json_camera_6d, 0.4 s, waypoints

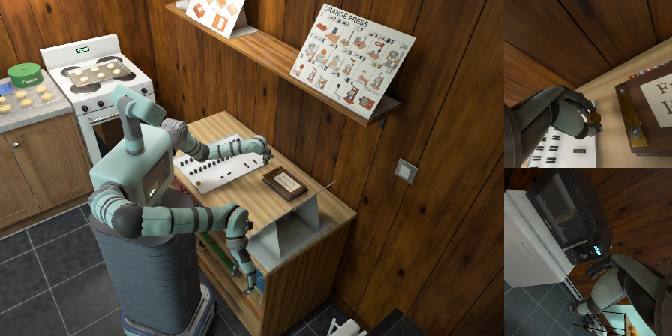R -32 341 1123, -26 84 48, 59 53 -61, 55, tips 13 6 105, 18 73 105, 4 74 106. L 75 -36 2030, -3 76 65, -39 59 -71, 17, tips 14 -23 105, 20 -54 105, 6 -53 105. Base. Camera 1391, 3 -76 -65
{"right": {"position": [-0.032, 0.341, 1.123], "rotation": [0.764, -0.123, 0.633, 0.589, 0.534, -0.607], "gripper": 0.055, "thumb": [0.013, 0.006, 0.105], "index": [0.018, 0.073, 0.105], "middle": [0.004, 0.074, 0.106]}, "left": {"position": [0.075, -0.036, 2.030], "rotation": [0.921, 0.274, -0.277, -0.389, 0.591, -0.707], "gripper": 0.017, "thumb": [0.014, -0.023, 0.105], "index": [0.020, -0.054, 0.105], "middle": [0.006, -0.053, 0.105]}, "base": [0.000, 0.000, 0.000]}

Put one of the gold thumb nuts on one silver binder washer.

{"right": {"position": [-0.033, 0.342, 1.123], "rotation": [0.764, -0.124, 0.633, 0.588, 0.535, -0.606], "gripper": 0.055, "thumb": [0.013, 0.006, 0.105], "index": [0.018, 0.073, 0.105], "middle": [0.004, 0.074, 0.106]}, "left": {"position": [0.125, -0.040, 2.034], "rotation": [0.982, 0.141, -0.122, -0.184, 0.641, -0.745], "gripper": 0.002, "thumb": [0.014, -0.034, 0.102], "index": [0.020, -0.049, 0.103], "middle": [0.005, -0.048, 0.104]}, "base": [0.000, 0.000, 0.000]}
